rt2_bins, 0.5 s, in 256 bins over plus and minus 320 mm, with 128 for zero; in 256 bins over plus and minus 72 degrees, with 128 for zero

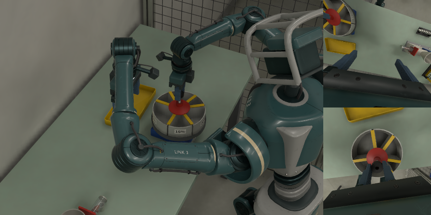R 423 25 183, 0 0 -100, 37 -93 0, 30. L 401 299 347, 0 0 -100, -33 94 0, 110. Base. Camera -398 1015 1390, 48 -52 -71, -73 -68 1

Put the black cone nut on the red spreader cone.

0 127 128 121 128 128 128 255 128 128 128 128 128 128 0 128 128 128
